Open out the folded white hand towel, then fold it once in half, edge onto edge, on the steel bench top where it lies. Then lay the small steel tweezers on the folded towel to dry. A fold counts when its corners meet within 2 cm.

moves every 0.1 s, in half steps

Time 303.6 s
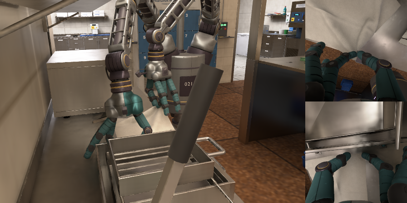C518 R475622470512597480402508484040t500465732i537663707m500533734r463664706e479462569 L504606560501600499443502582000t500518730i537376732m500491732r463376732e575444606

R500500502m500504502 L484534520502532502500e501540474
R500500500 L484532514502530502500e499540476
R497500494 L488528498502518502500e493538479
R495500489 L494524481498506500500e488534483
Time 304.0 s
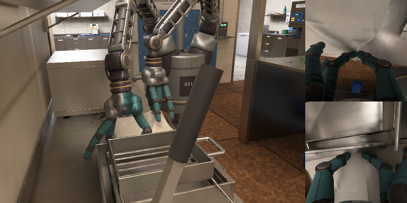C518 R475622469512597481402509484039t500465732i537663707m500532735r463664706e479462569 L501613561501600500459501591000t500518730i537376732m500491732r463376732e574451602

R490502485m500505502 L496520470496500501500e484528488
R490502487 L496518470494498499500e479526493
R490500487 L496514468492498497500
R490500487500500500500 L496512470492500497500
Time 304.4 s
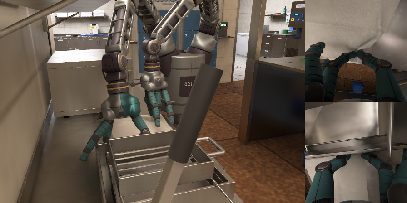C518 R473622465512597481402509485038t500465732i537663707m500532734r463664706e478465568 L500617553503600496459505591000t500518730i537376732m500491732r463376732e571456600

Rm500507502 L498506482
R498502498 L501500494496500501500
L502496502
R500500502
